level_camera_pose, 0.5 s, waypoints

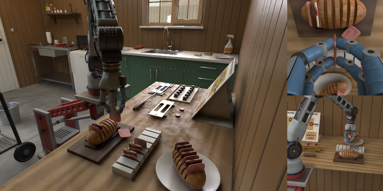R -107 293 586, 0 100 0, 45 0 89, 0, tips 18 -8 146, 18 8 146, -18 8 146, -18 -8 146. Camera 446, 0 37 93, 100 -1 0
R473573396500600500545500589000t500500500i500500500m500500500r500500500

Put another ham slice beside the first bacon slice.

R461574398500600500545500589000t500506497i500491496m500491496r500508497
